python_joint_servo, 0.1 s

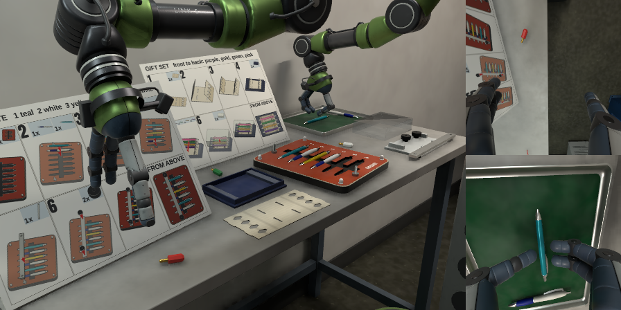R joints -7 24 54 4 -111 7, 545 -157 30, 11 0 -99, 99 1 11, 18, tips 0 -18 129, 12 18 130, -12 18 130. L joints 80 38 56 -40 -95 -90, 120 828 187, 0 0 -100, -99 13 0, 126, tips 0 75 145, 12 -74 147, -12 -74 147. Torso joints 816. Base. Camera -395 1100 449, 69 -64 -34, -68 -73 -1
right.servo_j([-0.124, 0.416, 0.939, 0.066, -1.936, 0.121])
right.gripper.move(0.018)
right.move_thumb(0.000, -0.018, 0.129)
right.move_index(0.012, 0.018, 0.130)
right.move_middle(-0.012, 0.018, 0.130)
left.servo_j([1.391, 0.665, 0.974, -0.700, -1.653, -1.578])
left.gripper.move(0.126)
left.move_thumb(0.000, 0.075, 0.145)
left.move_index(0.012, -0.074, 0.147)
left.move_middle(-0.012, -0.074, 0.147)
torso.move(0.816)
base.move(0.000, 0.000, 0.000)

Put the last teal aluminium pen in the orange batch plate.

right.servo_j([-0.120, 0.466, 0.811, 0.070, -1.890, 0.111])
right.gripper.move(0.015)
right.move_thumb(0.000, -0.019, 0.129)
right.move_index(0.012, 0.017, 0.130)
right.move_middle(-0.012, 0.017, 0.130)
